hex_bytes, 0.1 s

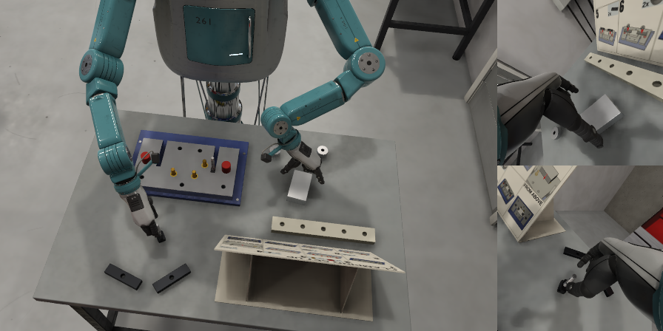R -209 1086 508, 20 98 6, 27 0 -96, 24, tips 15 19 124, 15 74 125, 6 44 74. L 202 1097 677, 0 100 0, -96 0 28, 72, tips 15 12 123, 15 -105 124, 7 -44 74. Base. Camera 1180, 3 84 54, 100 -4 0

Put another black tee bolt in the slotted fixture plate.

7F2800847800800800CC28078177FF8007E77FF800800800800800800800800800413800800800800800800800800800800800800
